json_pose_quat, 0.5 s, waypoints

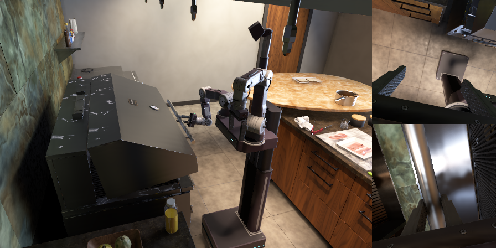R 367 -424 1134, 97 1 25, 25 0 -97, 29. L 261 331 1407, 0 0 -100, 0 -100 0, 110. Camera 855 1370 2082, -26 -84 -47, -96 29 1
{"right": {"position": [0.367, -0.424, 1.134], "rotation": [0.561, -0.434, 0.430, -0.559], "gripper": 0.029}, "left": {"position": [0.261, 0.331, 1.407], "rotation": [0.001, -1.000, 0.000, -0.001], "gripper": 0.110}}

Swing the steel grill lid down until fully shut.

{"right": {"position": [0.372, -0.425, 1.121], "rotation": [0.559, -0.431, 0.432, -0.561], "gripper": 0.025}, "left": {"position": [0.262, 0.331, 1.407], "rotation": [0.001, -1.000, 0.000, 0.000]}}
